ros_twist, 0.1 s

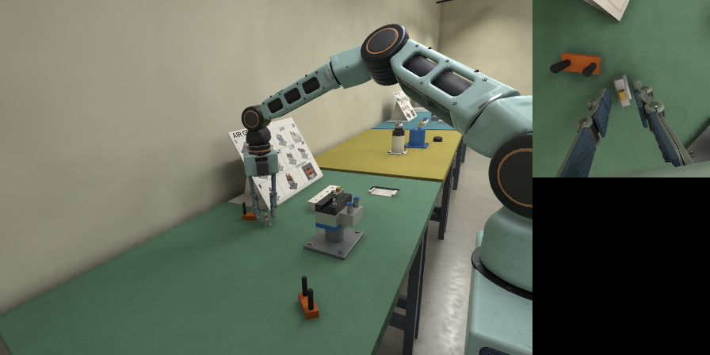R 616 -140 45, 0 0 -100, -73 -69 0, 34. Base. Camera 115 488 400, 58 -76 -30, -80 -59 -8

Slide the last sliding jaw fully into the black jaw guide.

twist: {linear: {x: 0.000, y: 0.000, z: 0.000}, angular: {x: 0.00, y: 0.00, z: 0.00}}
gripper: {position: 0.034}
cmd_vel: {linear: {x: 0.000, y: 0.000}, angular: {z: 0.00}}
